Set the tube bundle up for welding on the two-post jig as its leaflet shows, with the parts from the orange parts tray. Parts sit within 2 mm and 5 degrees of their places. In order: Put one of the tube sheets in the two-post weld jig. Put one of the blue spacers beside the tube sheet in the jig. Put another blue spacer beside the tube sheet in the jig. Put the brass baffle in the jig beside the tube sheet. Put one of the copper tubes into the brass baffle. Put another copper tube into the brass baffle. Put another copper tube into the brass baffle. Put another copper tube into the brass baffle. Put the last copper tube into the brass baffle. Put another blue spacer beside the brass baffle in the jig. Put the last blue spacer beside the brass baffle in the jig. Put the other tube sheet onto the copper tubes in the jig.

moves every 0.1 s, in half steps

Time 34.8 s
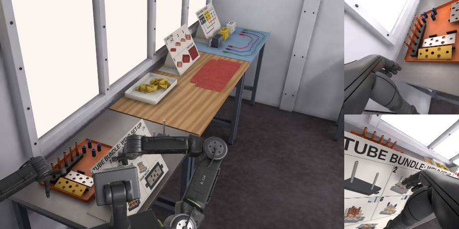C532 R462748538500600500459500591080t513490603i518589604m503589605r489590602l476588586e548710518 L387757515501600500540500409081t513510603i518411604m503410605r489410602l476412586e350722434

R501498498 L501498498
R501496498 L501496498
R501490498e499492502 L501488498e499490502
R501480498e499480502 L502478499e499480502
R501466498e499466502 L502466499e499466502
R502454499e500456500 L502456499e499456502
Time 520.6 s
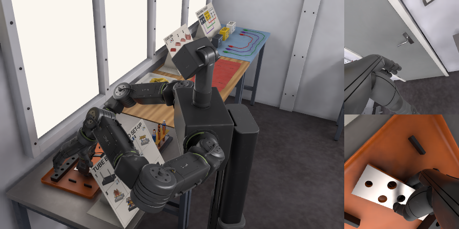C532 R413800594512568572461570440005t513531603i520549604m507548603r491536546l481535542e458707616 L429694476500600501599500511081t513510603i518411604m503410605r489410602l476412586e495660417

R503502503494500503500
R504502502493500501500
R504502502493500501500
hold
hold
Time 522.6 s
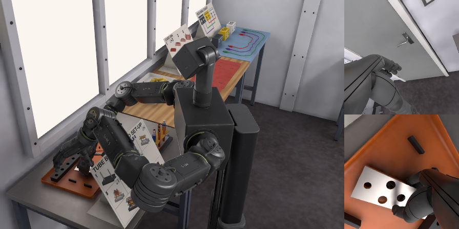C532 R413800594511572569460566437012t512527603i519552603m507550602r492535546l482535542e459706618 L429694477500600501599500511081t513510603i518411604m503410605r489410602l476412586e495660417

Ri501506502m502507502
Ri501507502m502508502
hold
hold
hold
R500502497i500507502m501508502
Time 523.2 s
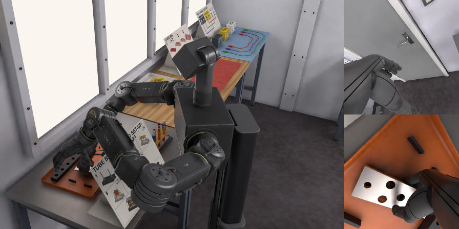C532 R413800594511572569459566437013t512527603i520553604m507552602r492535546l482535542e459706619 L429694477500600501599500511081t513510603i518411604m503410605r489410602l476412586e495660417

R500502497500498497500
R499502496497498494500
R499504496496500490500i501507502
R497504497496500487500
R499504499495500486500
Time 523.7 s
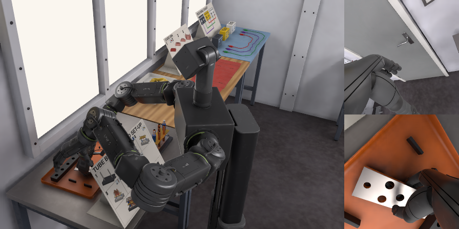C532 R413800594513572568463567436013t512527603i519553605m507552603r492535546l482535542e459706618 L429694477500600501599500511081t513510603i518411604m503410605r489410602l476412586e495660417

R497504500493500484500i501507501
R500506500493500484500
R499506499495500486500
R500506500496500487500m502508502
hold
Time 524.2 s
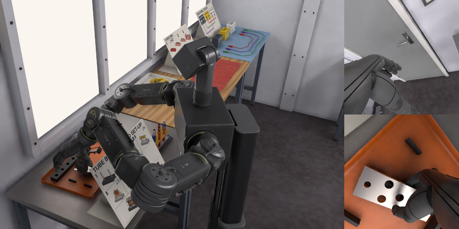C532 R413800594520574565469567433014t512527603i520554605m507551603r492535546l482535542e458708616 L429694477500600501599500511081t513510603i518411604m503410605r489410602l476412586e495660417

hold
Ri501505501r500501500
R503506500500500497500
hold
Rm502509503
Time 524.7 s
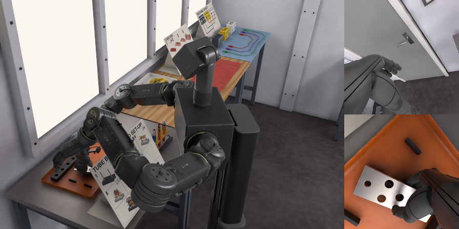C532 R412800594522574564470568433014t512527603i520555605m507552603r492536546l482535542e458708615 L429694477500600501599500511081t513510603i518411604m503410605r489410602l476412586e495660417

R504506499i500504501
Rm502510503
R504504499r499500500
R503504497i500503501
R503502497
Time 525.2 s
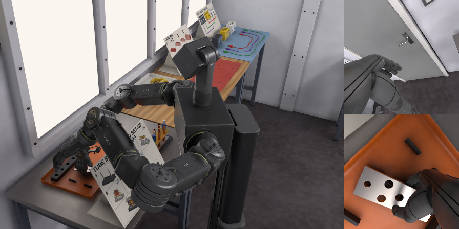C532 R412800594522574564470568433014t512527603i520555605m507552603r491536546l482535542e458708615 L429694477500600501599500511081t513510603i518411604m503410605r489410602l476412586e495660417

R502502496
R500502494m502510502r500500501
R500504492i500502500
R499504490
R499504490i500501500
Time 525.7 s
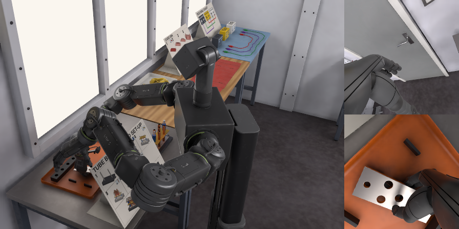C532 R412800593522573564470568433014t512527603i520555605m508552603r491535546l481535542e458708614 L429694477500600501599500511081t513510603i518411604m503410605r489410602l476412586e495660417

R499502490
R499502490
Ri501500500m501510502
R500502494m501510502
Ri500499500
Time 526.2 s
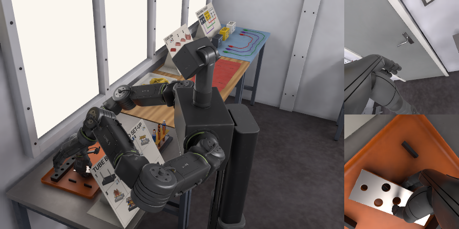C532 R412800592522573564471568433014t512527603i520555605m507552603r491536547l481535542e457709613 L429694477500600501599500511081t513510603i518411604m503410605r489410602l476412586e495660417

hold
Ri499498500m501510503
R501504499
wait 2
R501504499
R500502497t500498500i500502500m501512503
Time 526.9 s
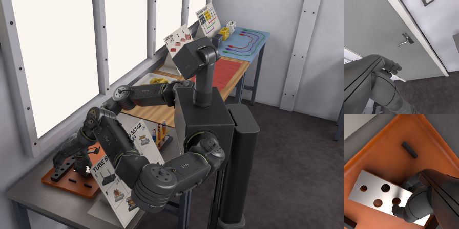C532 R411800592522573564471568432014t512527603i520554605m507552603r491536547l481535542e457709613 L429694477500600501599500511081t513510603i518411604m503410605r489410602l476412586e495660417

R499502493t500496501i500503500m500515504r500499503l500499501
R497502491t500495501i500505500m499517504l501498504
R497502491t500496501m498518504r500499506l501497504
R496504490t500497500m498518503r500499504l501499505
R496504490t500498500m498518503r500500502
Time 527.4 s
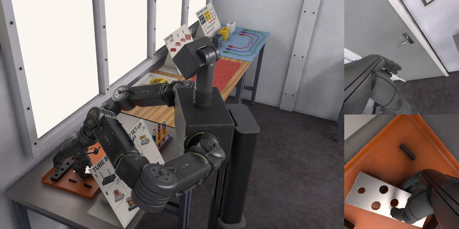C532 R411799590522574564471568432023t512522604i520558605m505556605r491534552l482532547e457709612 L429694476500600501599500511081t513510603i518411604m503410605r489410602l476412586e495660417

R496504487m498518503r500500502
R497504489m499518503l500500502
R497504489m499519502
R497506489r500500502
R496506487
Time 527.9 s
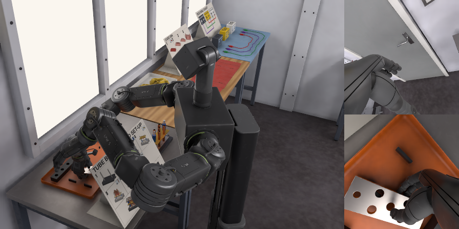C532 R410799588522574564470568432025t512521604i520559605m504557605r491534554l482533550e456709610 L429694477500600501599500511081t513510603i518411604m503410605r489410602l476412586e495660417

R497506489m500518502
R497506489
R499506490
R499506490m501518502
R499506490
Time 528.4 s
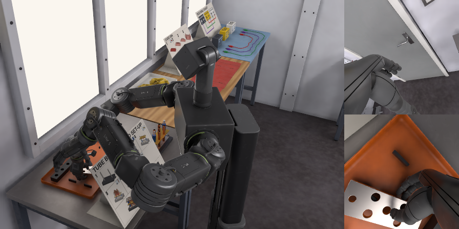C532 R409799586522574564470568432025t512520604i520559605m504558605r491534555l482533550e455709608 L429694477500600501599500511081t513510603i518411604m503410605r489410602l476412586e495660417

R499506490
R499506490m502519502
R499506490
R499506490m502519502
R499508490
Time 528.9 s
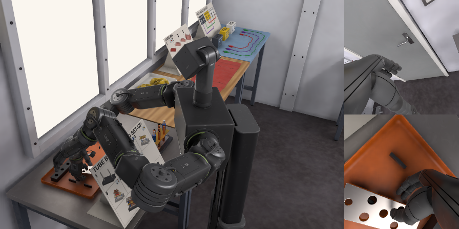C532 R408799585522574564470567433025t512520604i520559605m505558605r491534555l482533550e455710607 L429694477500600501599500511081t513510603i518411604m503410605r489410602l476412586e495660417

R500508492
R500508492
hold
hold
hold
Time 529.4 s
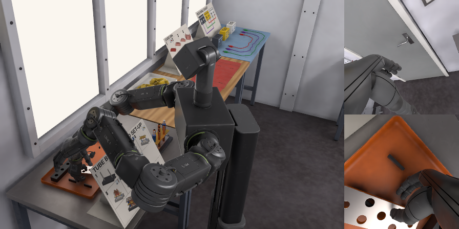C532 R407799583522574564470567433025t512520604i520559605m506558605r491534555l482533550e455710605 L429694477500600501599500511081t513510603i518411604m503410605r489410602l476412586e495660417

hold
R503500497
R503494497
R504482499499498499500
R503474500494496500500
R506466503487494501500m500511501
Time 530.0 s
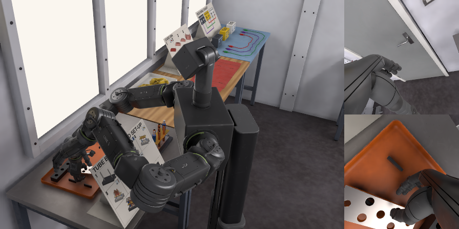C532 R407797583521574563471567432032t512520604i520559605m506570607r491534555l482533550e455709607 L429694476500600501599500511081t513510603i518411604m503410605r489410602l476412586e495660417

R507466507482492504500m500503500
R511472509476492504500m499489499
R511482512472490505500t501499500i500501500m499499498
R511490512469490505500t501505499i500498500m499500498r500500499l500500499
R511496514467488506500t500494501i500505501m500496499r500499500l501500500
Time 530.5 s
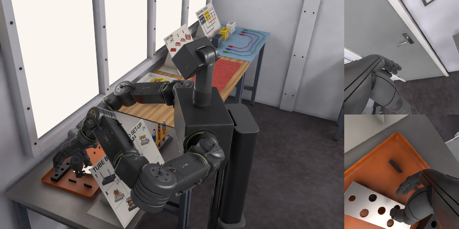C532 R409792584515585550474552419031t513522604i520559605m505572605r491534555l482533550e458706617 L429694477500600501599500511081t513510603i518411604m503410605r489410602l476412586e495660416

R509498516467488506500l500500501
R512500516467488506500t500491501i500507501m500495500r500500501l500500501
R511498517469488505500t500494500i500505500m500500499
R512500516469488505500t500498500i500501500m500500499
R511500517469488508500t500496500i500504500m500504500
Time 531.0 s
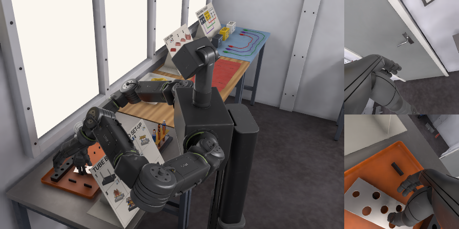C532 R410793587508595531480532407041t512513605i520566606m505566605r491534556l482533550e465707626 L429694477500600501599500511081t513510603i518411604m503410605r489410602l476412586e495660417

R509502519469488508500t500498500i500502500m500502501
R511504520467488506500t500494500i500506500m500506501
R511504520467488506500t500498500i500502500m500501500
R512506522467488506500t500494500i500506500m500506500
R511506520470490506500t500497500i500503500m500503500
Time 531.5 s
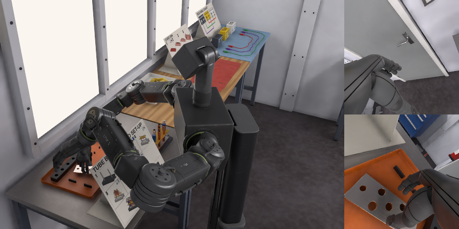C532 R412794590502600510488510401053t512507605i520572606m505572606r491534556l482533550e471711632 L429694477500600501599500511081t513510603i518411604m503410605r489410602l476412586e495660417

R511506517476492504500t500493500i500507500m500507500
R508504512482494504500
Ri500503499
hold
hold
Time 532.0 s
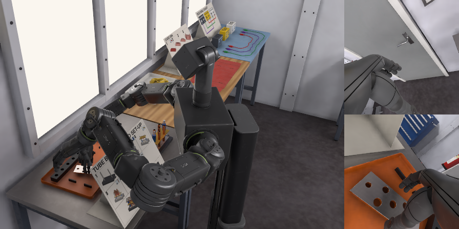C532 R413795592500600500491500400064t512501605i520577605m506578606r491534556l482533550e474714633 L429694477500600501599500511081t513510603i518411604m503410605r489410602l476412586e495660417

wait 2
R501502499
R501504499m500499500
R503510497t500502500i500498501m500498500r500500499l500500499
R503514497t501507501i500495501m500496500r500500498l500500498
R504518499501500499500t500499500i500499500m500500499r501500500l500500499
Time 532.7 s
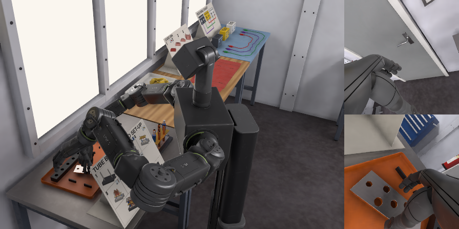C532 R413796592500600500491500400060t512503605i520576606m505576606r491534555l482533550e474715632 L429694477500600500599500511081t513510603i518411604m503410605r489410602l476412586e495660417

R504518499t500503500i500497500m500498500r501500500
R503514500t500497499i500502500m500501500r500500501l500500501
R501510499t500499500i500499500m500498500
Rt500506500i500496500m500496500r499500499l500500499
Rt500500499i500501500m500501500r500500501l501500500
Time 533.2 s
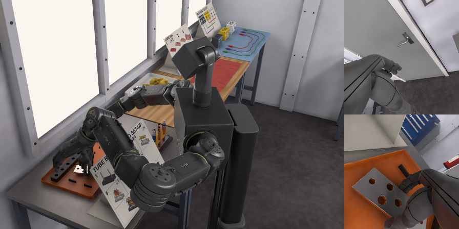C532 R413799592501600500491500400057t513504605i520573606m505574605r492534555l482533550e473717631 L429694477500600501599500511081t513510603i518411604m503410605r489410602l476412586e495660417

Rm500502500r500500501
Rr500500501l500500501
Rt500498500
hold
R503498500499500501500
R503498500496500501500
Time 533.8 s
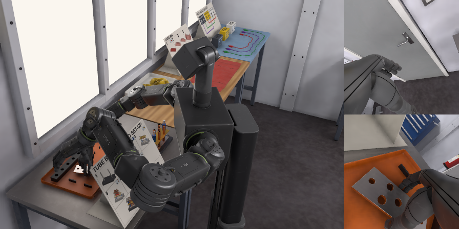C532 R413799592500600500491500400060t512503604i520576606m505576605r492534556l482533550e473717631 L429694477500600501599500511081t513510603i518411604m503410605r489410602l476412586e495660417

Rt500502500i500501500
Rt500507500i500499500m500497500r500500499l500500499
Rt500502500i500500499m500498500l501500500
Rt500504500i500500499m500498500
Rt501509500i500497500m500496500r500500498l500500499
Rt501515499i500494500m500493499r500500497l500500498
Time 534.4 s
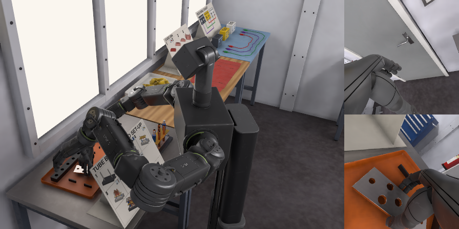C532 R413799592500600498491498400054t513507604i520575605m505573605r492534555l482533550e473717631 L429694477500600500599500511081t513510603i518411604m503410605r489410602l476412586e495660417

Rt501516499i500493501m500493499
Rt501520497i499492500m500490498r500500498l501500498
Rt501516498i499494500m500492499r500500498l501501498
Rt501517498i499492500m500489499r500500498
Rt500515498i500493500m499490499r500500498l500500498
Rt500513499i500494500m500492499r500500498l500500498
Rt500511499i500496500m500493499r500500498
Rt500510499m500494499r500501498l500500498
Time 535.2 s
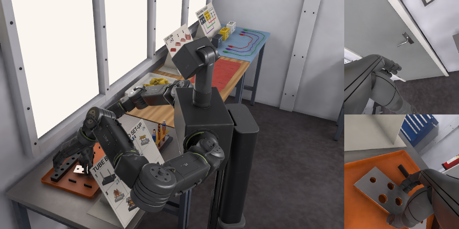C532 R413799592500600498491498400050t513509605i520572606m505572605r492534549l482533544e473717631 L429694477500600501599500511081t513510603i518411604m503410605r489410602l476412586e495660417

Rt500509499i500497500l500501498
Rl500501499
Rr500501499
Rl500501500
Rt500510499
Rt501516498i500494500m500491499r500501500
Rt501523496i499490499m500488498
hold
Rm499487497r499501499
Rt501521497m499488498
R501496499t501519497i500492500m500489498
R501494499t501517498i500493500m500490499
Rt501516498i500494500m500491499
R503492500t500515498
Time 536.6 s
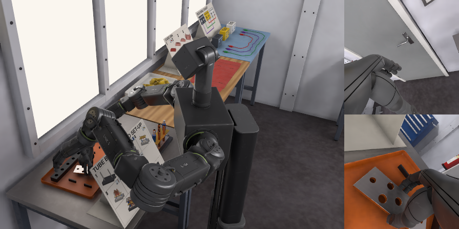C532 R413799592500600498491498400049t513510605i520572605m505571606r491537547l482535543e473717631 L429694477500600500599500511081t513510603i518411604m503410605r489410602l476412586e495660417

R503490500i500494500
Rt500514499
Rt500514498
hold
Rt501518497i499493499
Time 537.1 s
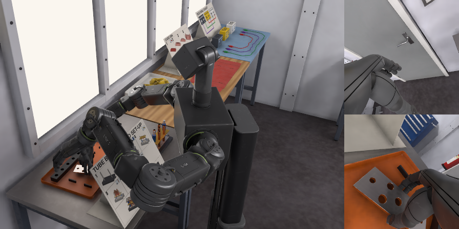C532 R413798592500600498491498400049t513509605i520571606m505571606r491537547l482535543e473717631 L429694477500600500599500511081t513510603i518411604m503410605r489410602l476412586e495660417

Rm500490498
hold
Rt501517498i500493500
hold
Rt501515498i500494500m500491498
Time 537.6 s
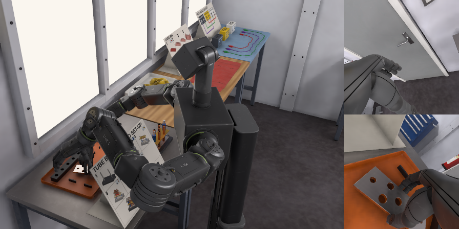C532 R413798592500600498491498400049t513510604i520571605m506571606r491537547l482535543e473717631 L429694477500600500599500511081t513510603i518411604m503410605r489410602l476412586e495660417

Rt500514498
Ri499495500m500492499
hold
hold
Rt501516498i500494500m499491498
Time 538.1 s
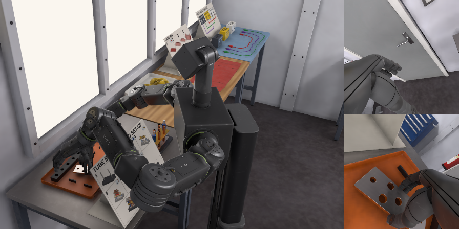C532 R413798592500600498491498400049t513510604i520572605m506571606r491537547l482535543e473717631 L429694477500600500599500511081t513510603i518411604m503410605r489410602l476412586e495660417

hold
Rt501517498i500493500m500490498
hold
hold
hold
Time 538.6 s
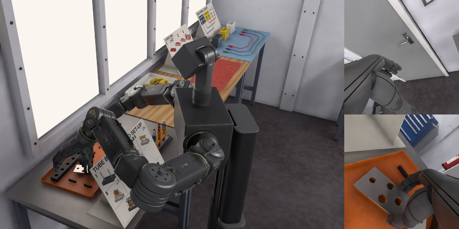C532 R413798592500600498491498400049t513510604i520572606m506571605r491537547l482535543e473717631 L429694477500600500599500511081t513510603i518411604m503410605r489410602l476412586e495660417

hold
hold
hold
hold
hold
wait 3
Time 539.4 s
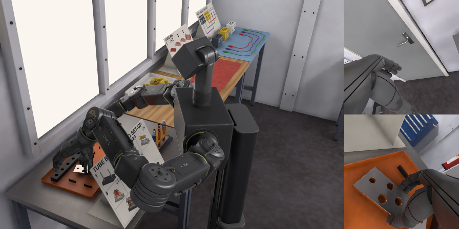C532 R413798592500600498491498400049t513510604i520572606m506571605r491537547l482535543e473717631 L429694477500600500599500511081t513510603i518411604m503410605r489410602l476412586e495660417

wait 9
R501490499
R501484499
R503480500
R503480500
R503476500
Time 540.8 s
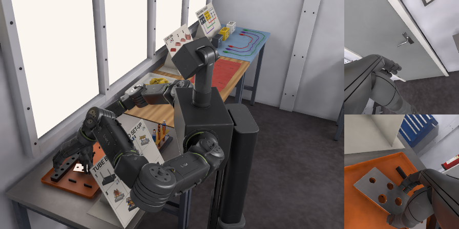C532 R413796592500600498491498400049t513510604i520572606m506571605r491537547l482535543e474715632 L429694477500600500599500511081t513510603i518411604m503410605r489410602l476412586e495660417

R504470502
R508464509500502500500
R514462520500504500500
R523454539500508500500
R531446553500510500500
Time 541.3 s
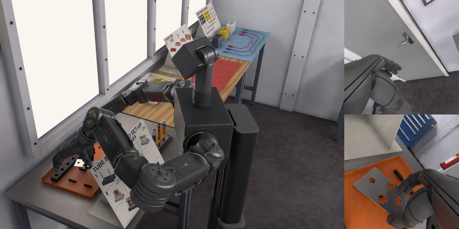C532 R414790594500600499489499401049t513510604i520572606m506571605r491537547l482535543e476711637 L429694477500600501599500511081t513510603i518411604m503410605r489410602l476412586e495660417

R538440563500512500500
R541438566500514500500
R543438569500514500500
R543442569501514499500
R546446572501514499500
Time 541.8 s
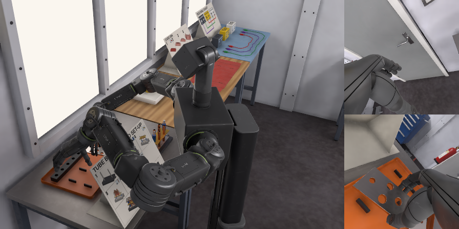C532 R421779608499600499480499402049t513510604i520572606m506571605r491537547l482535543e488702648 L429694477500600500599500511081t513510603i518411604m503410605r489410602l476412586e495660417

R549450572501514499500
R550454574501514499500
R552458575500514500500
R553462576500516500500
R555468575500518500500
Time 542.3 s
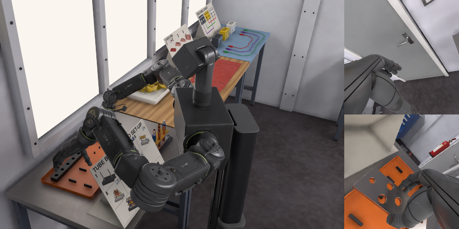C532 R431770623499600500470500405049t513510604i520572606m506571605r491537547l482535543e501693655 L429694477500600500599500511081t513510603i518411604m503410605r489410602l476412586e495660417

R557472575501520499500
R560476575501520499500
R565476574500518500500
R567476571499518499500
R569476570499518499500
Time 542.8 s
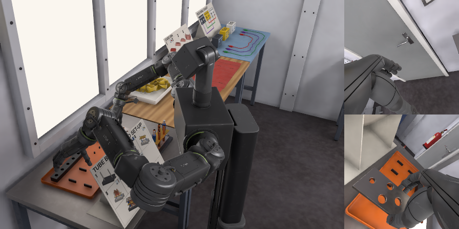C532 R443766638500600500458500409049t513510604i520572606m506571605r491537547l482535543e514684658 L429694477500600500599500511081t513510603i518411604m503410605r489410602l476412586e495660417

R569476570500520500500
R572480570500520500500e559466502
R572482567500522500500
R573486560500524500500
R572490553501526499500t502517498m499490498
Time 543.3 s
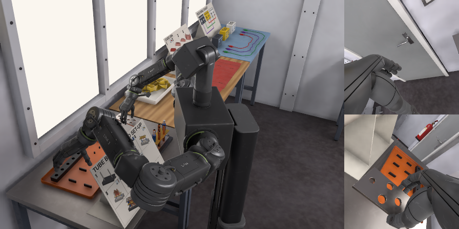C532 R456763652499600499445499417049t513510604i520572606m506571605r491537547l482535543e526676659 L429694477500600500599500511081t513510603i518411604m503410605r489410602l476412586e495660417

R570494541501528499500
R566496531501530499500
R560498520500530500500
R555498514500530500500
R544498508500524500500
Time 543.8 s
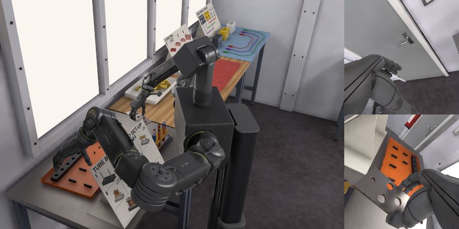C532 R468762659500600500431500428049t514510605i520572606m505571605r491537547l482535543e536671657 L429694477500600500599500511081t513510603i518411604m503410605r489410602l476412586e495660417

R531498504500516500500
hold
R509498497500504500500t500518497
hold
hold
